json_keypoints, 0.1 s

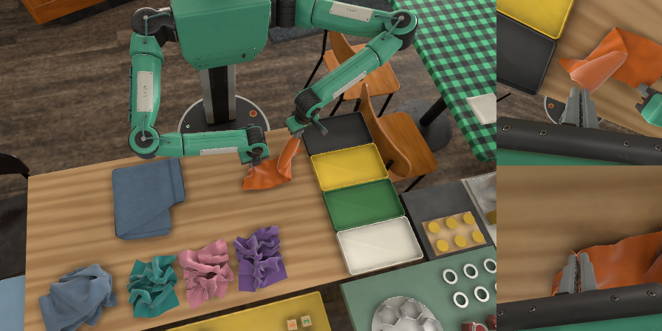R 498 27 42, 0 0 -100, -7 100 0, 4. L 474 204 173, 0 -1 -100, 26 -97 1, 2. Base. Camera 1034 -170 1293, -39 13 -91, 25 97 3
{"right": {"points": [498.4, 27.5, 161.9, 499.3, 15.1, 42.0, 497.7, 39.4, 41.9]}, "left": {"points": [473.8, 204.8, 292.5, 476.9, 193.7, 172.6, 471.3, 214.7, 172.5]}, "base": [0.0, 0.0, 0.000]}

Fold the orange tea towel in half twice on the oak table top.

{"right": {"points": [495.7, 22.8, 180.9, 496.5, 10.5, 60.9, 494.8, 34.5, 60.9]}, "left": {"points": [473.9, 204.9, 292.6, 477.0, 193.5, 172.6, 471.3, 215.1, 172.5]}}
